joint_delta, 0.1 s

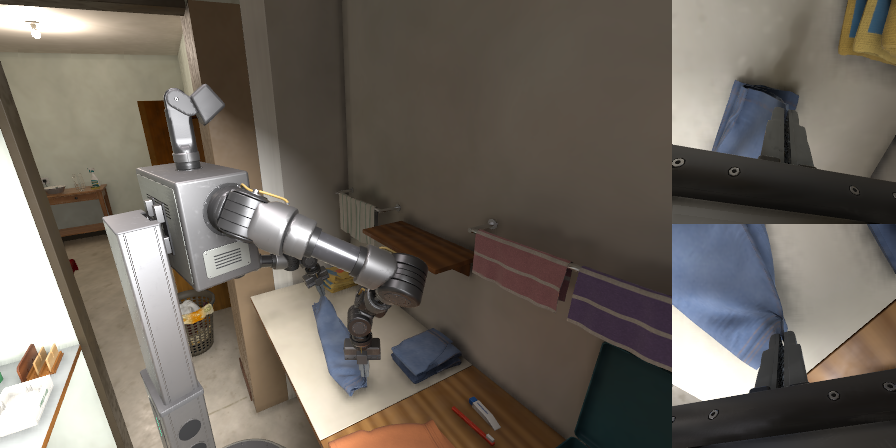R joints 58 48 -114 103 -41 -34 94, 364 -332 72, 9 0 -100, 66 -75 6, 3. L joints 22 0 -18 67 -10 -71 99, 585 148 69, 27 -3 -96, 91 -31 27, 3. Torso joints 932. Base. Camera -247 -925 874, 62 71 -33, 74 -67 -5

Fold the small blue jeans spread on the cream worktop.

R483479511450507508525502 L518496503439499548488497 B500500500
